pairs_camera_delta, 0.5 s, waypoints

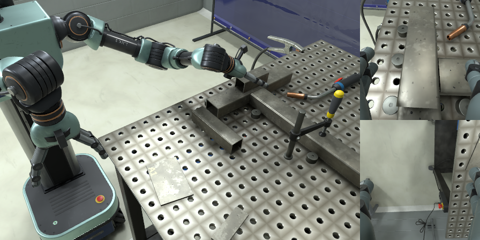R -241 99 666, 0 72 69, 83 -39 40, 126, tips 0 -75 146, 12 74 147, -12 74 147. L 261 -167 1124, 67 11 73, 56 57 -60, 125, tips 0 74 146, 12 -69 148, -12 -69 147. Camera 763, -1 -72 -69

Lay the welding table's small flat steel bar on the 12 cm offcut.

R: position x=+0 y=+0 z=+0 rotation rx=+0.1 ry=-0.1 rz=+0.0 | L: position x=-9 y=-18 z=-56 rotation rx=-0.5 ry=+1.7 rz=+2.7 grip=+1 thumb thumb_x=+0 thumb_y=+2 thumb_z=+0 index index_x=+0 index_y=-5 index_z=-1 middle middle_x=+0 middle_y=-6 middle_z=-1
